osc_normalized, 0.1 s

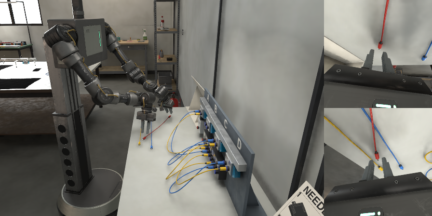R 480 -121 51, -4 -27 -96, 99 -14 0, 24. L 564 226 52, 17 49 -86, -95 32 0, 24. Base. Camera 881 -1401 731, -21 91 -37, 98 22 0

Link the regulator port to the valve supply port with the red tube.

[0.000, 0.000, -0.044, 0.000, 0.000, -0.027, 0.57, -0.006, 0.012, -0.050, 0.000, 0.000, 0.027, 0.57, 0.000, 0.000, 0.000]
